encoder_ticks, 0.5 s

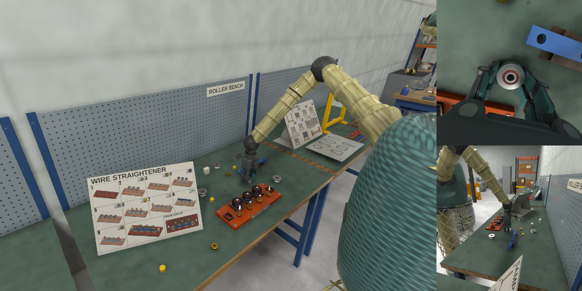R joints 124 49 13 108 -78 -38 58, 639 -456 20, -1 -1 -100, -35 -94 1, 49. Torso joints 774. Base. Camera 290 603 808, 41 -79 -46, -88 -47 2
3457,2604,2198,3272,1165,1613,2706,49,774,0,0,2048

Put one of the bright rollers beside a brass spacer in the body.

3544,2622,2182,3320,1176,1562,2706,41,774,0,0,2048
